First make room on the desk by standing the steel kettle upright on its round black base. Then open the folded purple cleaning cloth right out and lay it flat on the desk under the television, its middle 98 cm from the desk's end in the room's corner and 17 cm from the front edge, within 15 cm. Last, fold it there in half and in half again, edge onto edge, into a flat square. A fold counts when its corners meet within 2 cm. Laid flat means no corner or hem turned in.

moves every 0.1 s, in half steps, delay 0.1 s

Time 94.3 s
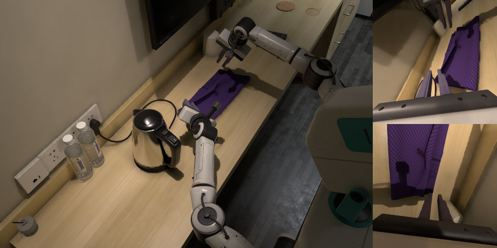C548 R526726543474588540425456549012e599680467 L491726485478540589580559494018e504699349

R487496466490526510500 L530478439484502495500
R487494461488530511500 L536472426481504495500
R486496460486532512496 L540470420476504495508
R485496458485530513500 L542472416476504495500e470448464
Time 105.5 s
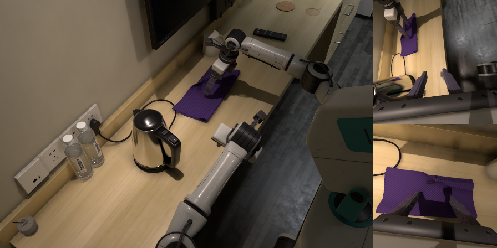C548 R517739519472595517554500584100e598684467 L523709417493585553583534456051e487671321

R501518497
R502512499
R505508497499500498500
R510508494
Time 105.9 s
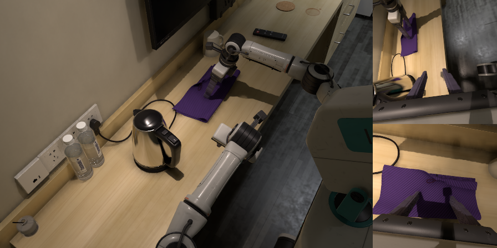C548 R517740519472594518554500584100e599685467 L523709417493585553583534456051e487671321

R519508489498500497500
R528508484497500495500
R532510480495500491500
R537510477492500491500
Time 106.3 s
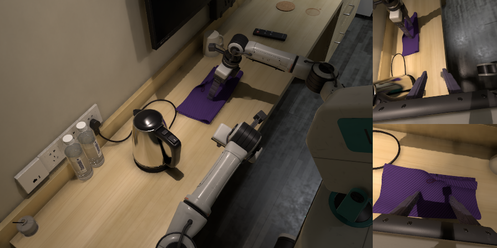C548 R522740515476596516554500584100e604685468 L523709417493585553583534456051e487671321

R542510476492500491500
R545510474494500490500
R546510472493500488500
R544510473491500489500
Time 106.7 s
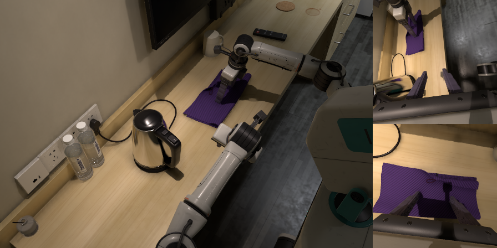C548 R530740510481597513554500584100e610685470 L523709417493585553583534456051e487671321

R535510480493500492500
R524508486496500493500
R515500494
R509492500498500497490
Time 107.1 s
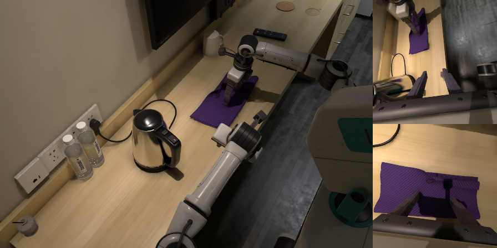C548 R536740507485598510554500584100e613685470 L523709417493585553583534456051e487671321

R506478503499500498490
R505468509500500500490
R513470523502500503500
R521478537503500505461
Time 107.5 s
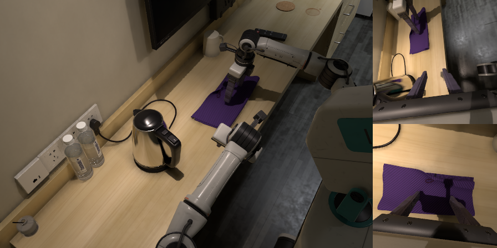C548 R537735509484598510554500584090e614683470 L523709417493585553583534456051e487671321

R527484547503500505500
R528488549504500507500
R523492540
R516496528504500502500
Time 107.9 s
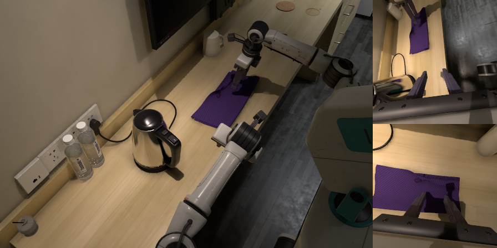C548 R543732519480597512554501584060e617683470 L523709417493585553583534456051e487671321

R507498512
hold
hold
hold
hold
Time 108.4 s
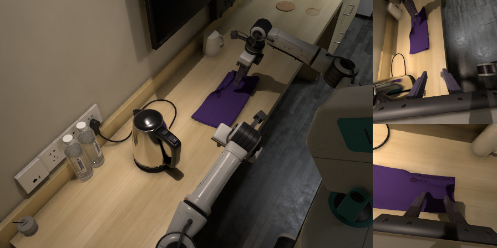C548 R544732521480597513554500584060e618683470 L523709417493585553583534456051e487671321

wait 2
R497510506498500497497
R494520510495500496500
R492530514493500492500
R491532517495500491500
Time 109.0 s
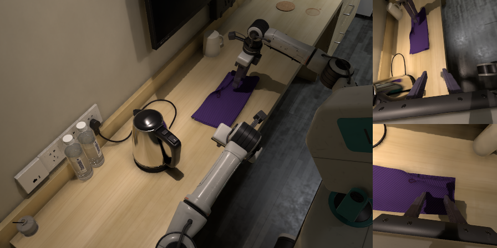C548 R543737523484598509554501584057e611684470 L523709417493585553583534456051e487671321

R487526514499500494500
R486518512501502497500
R483508514
R478502515501500502500
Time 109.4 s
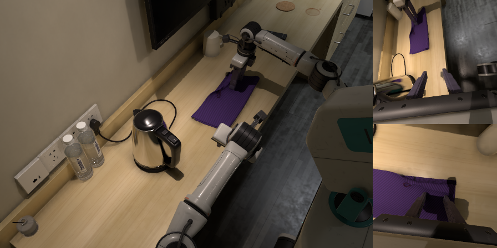C548 R539740526486599508554500584057e602684468 L523709417493585553583534456051e487671321

R476498514505500504500
R475498517506500506500
R474496519505500509500
R471496518506500510500
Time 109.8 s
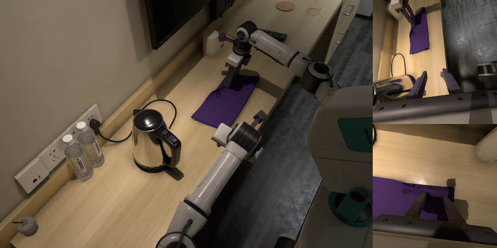C548 R533739530481597512554501584057e596684466 L523709417493585553583534456051e487671321

R471498518509500511500
R468498520510500513500
R467500523511500515500
R468500520512500516500
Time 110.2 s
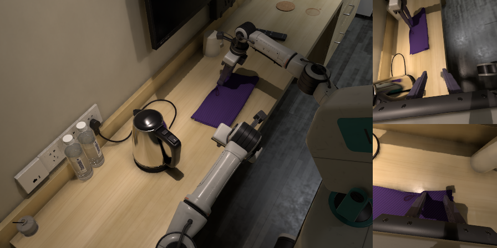C548 R527739534472595518554500584057e595685466 L523709417493585553583534456051e487671321

R471496518511500515500
R477490516508500514497
R483474503505500509500
R499460489501500502485
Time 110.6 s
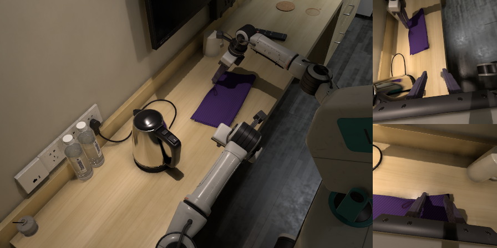C548 R522737536464590523554500584057e598686467 L523709417493585553583534456051e487671321

R516460468497500495500
R535470448493500488488e548476507
R547478432488500484500
R552482425487500482500
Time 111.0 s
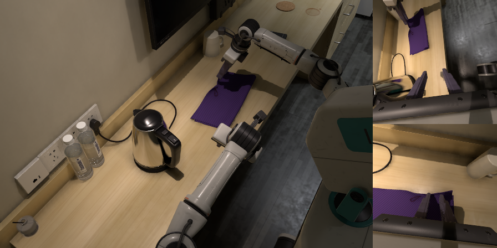C548 R529729526471594519554500584029e607681469 L523709417493585553583534456051e487672321

R544486436488500484500
R533490453490500487500
R518496476493500492500
hold
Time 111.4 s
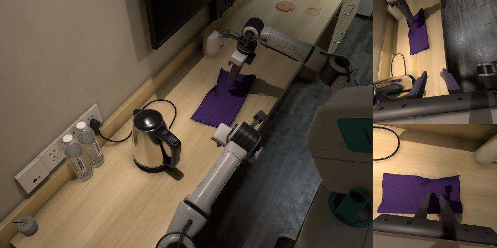C548 R536727516479597514554500584029e613680469 L523709417493585553583534456051e487672321

hold
hold
hold
hold
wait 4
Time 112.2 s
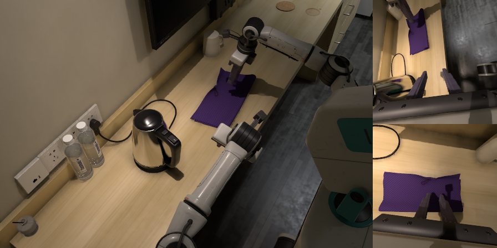C548 R536727516480597513554500584029e612680469 L523709417493585553583534456051e487671321

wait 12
R500500500509458495500
R500500500516416488500
R500500500520402486500
R499500498522400485500
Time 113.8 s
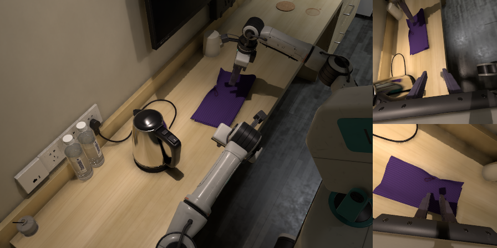C548 R536727516480597513506488599029e612680469 L523709417493585553583534456051e487671321

R500500500523400487500
R500500500521402488500
R500500500520402486500
R498502501520408486500
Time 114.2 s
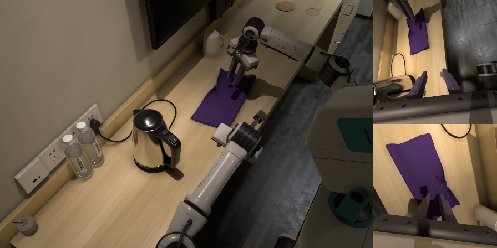C548 R536727515479597513429476566029e612680469 L523709417493585553583534456051e487671321

R485508506514442492500
R470516512507480496500
R454526519506498499500
R447532523507502501500
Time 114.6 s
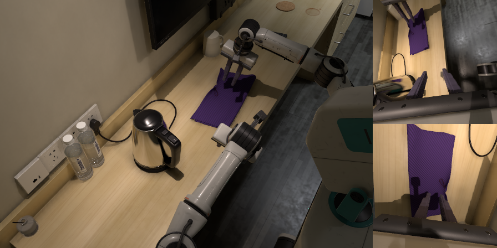C548 R530730518480597515418475551029e605681468 L523709417493585553583534456051e487671321

R456536520507502501500
R469534515506502503500
R476526511505502504500
R479516512506500506500
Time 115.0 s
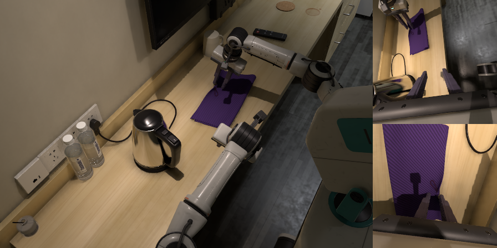C548 R522737522479596519419471551029e598684467 L523709417493585553583534456051e487671321

R477508516507500508500
R475502517508500507500
R471498518508500507500
R471496518509500508500
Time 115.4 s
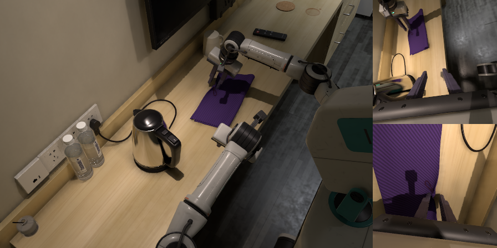C548 R516738526473593525421464549029e595685466 L523709417493585553583534456051e487671321

R475492517508500507500
R481484511506500503500
R495470503502500499500
R513464490494500494500
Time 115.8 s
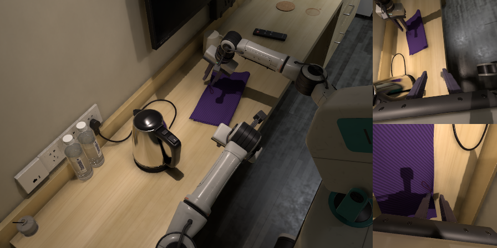C548 R513733527472592528421462548029e592683465 L523709417493585553583534456051e487671321

R535476476486502487500
R551494464479502480500
R559504458476500474500
R559504455476500474500
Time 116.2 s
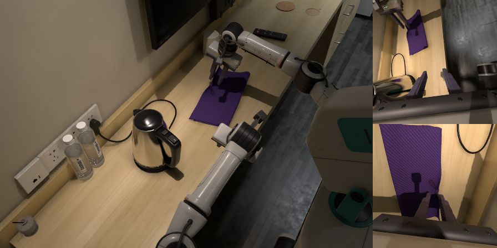C548 R524732519487598513417482553029e590680463 L523709417493585553583534456051e487671321

R550504462479500480500
R538502474484500484500
R519502485
R506500494498500497500
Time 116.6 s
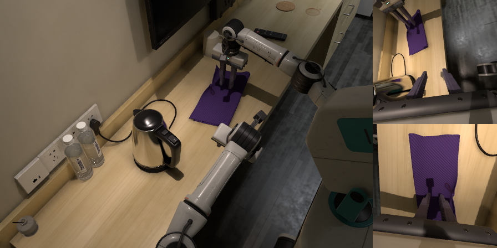C548 R530732514496600504416494554029e588679462 L523709417493585553583534456051e487671321

hold
hold
hold
R492502491499496498500
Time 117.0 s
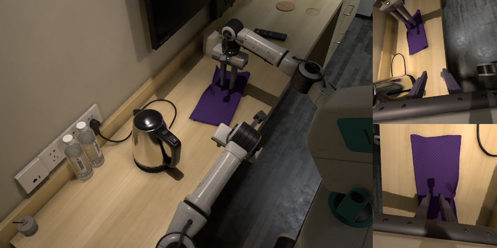C548 R531732514497600504416495554029e588679462 L523709417493585553583534456051e487671321

R485506481498492497500
R475510468496486498500
R468512460495482496500
R471518466495484496500
